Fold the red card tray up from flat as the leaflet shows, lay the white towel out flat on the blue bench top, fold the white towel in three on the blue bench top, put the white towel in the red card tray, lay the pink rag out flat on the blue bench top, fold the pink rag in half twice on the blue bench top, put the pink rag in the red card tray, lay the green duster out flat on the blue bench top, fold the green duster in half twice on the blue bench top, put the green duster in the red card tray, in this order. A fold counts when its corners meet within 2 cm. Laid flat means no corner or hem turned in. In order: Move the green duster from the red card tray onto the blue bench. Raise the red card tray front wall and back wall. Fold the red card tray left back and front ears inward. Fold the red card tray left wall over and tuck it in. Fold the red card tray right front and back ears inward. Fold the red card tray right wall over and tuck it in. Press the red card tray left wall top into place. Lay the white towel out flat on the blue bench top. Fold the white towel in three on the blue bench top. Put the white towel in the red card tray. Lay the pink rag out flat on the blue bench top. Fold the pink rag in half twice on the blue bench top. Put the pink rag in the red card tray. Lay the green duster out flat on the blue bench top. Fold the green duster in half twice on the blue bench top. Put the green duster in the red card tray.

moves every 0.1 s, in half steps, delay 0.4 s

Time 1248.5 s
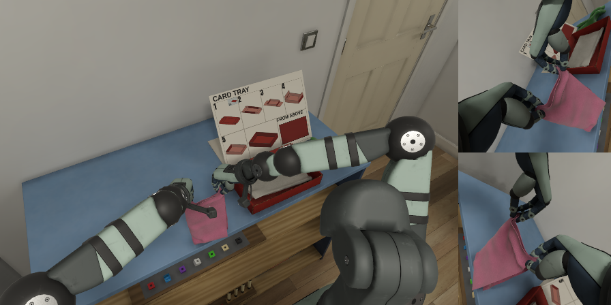C545 R496674382489599507416487553000t514538602i516549605m503547605r489543602e585600357 L473671369500599512504512401000t513466603i520456605m503456605r489461602e439610283

R491528523500500498500 L489526523
R491526521 L489526523498500500500
R488526519 L487526524
R487528522500500498500 L486526526
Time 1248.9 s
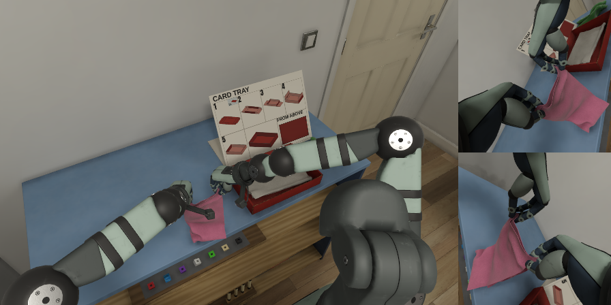C545 R494679386490599507416488553000t514538602i516549605m503547605r489543602e582603360 L472677373500599512504512401000t513466603i520456605m503456605r489461602e438613287

R484532525 L484530527500500500500
R481534530 L483534529498500500500e497530530
R481534530 L481534532
R483534531498500499500 L482534533
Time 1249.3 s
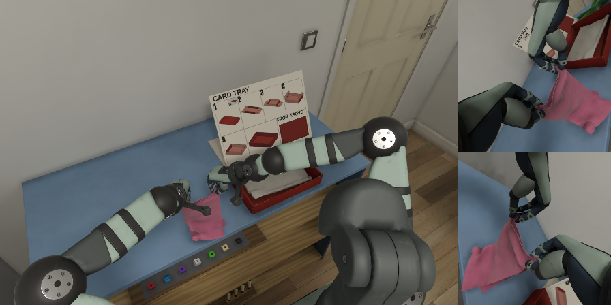C545 R491686391491599506416489553000t514538602i516549605m503547605r489543602e577607364 L469683379500599510503510401000t513466603i520456605m503456605r489461602e438616292

R484532533 L483532531500500500500
R482532533 L482534535
R478532536 L479538538498500500500
R477534539500500500500 L479540538
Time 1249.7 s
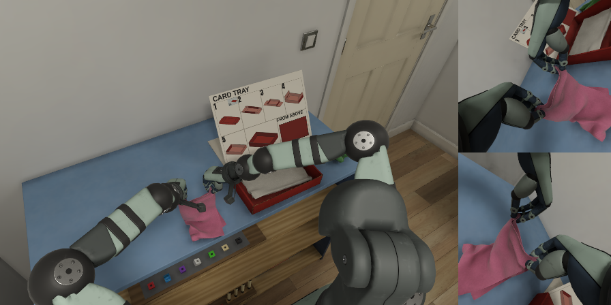C545 R487694397492600505416490553000t514538602i516549605m503547605r489543602e571613368 L465691386500600509503509400000t513466603i520456605m503456605r489461602e438622298

R479536538500500498500 L479540538
R481534538 L481538538500500500500
R481532538 L483534537
R484530535500500500500 L484532533498500500500
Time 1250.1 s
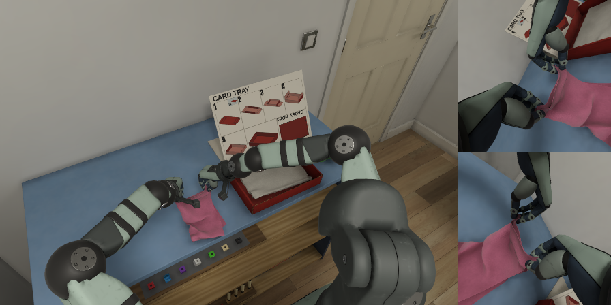C545 R482701406492600504416491553000t514538602i516549605m503547605r489543602e565621371 L460699395499600508503508400000t513466603i520456605m503456605r489461602e440628305

R486530528 L483530529
R486530526500500498500 L485528529
R485528524 L486528528500500500500
R485526524 L486528528
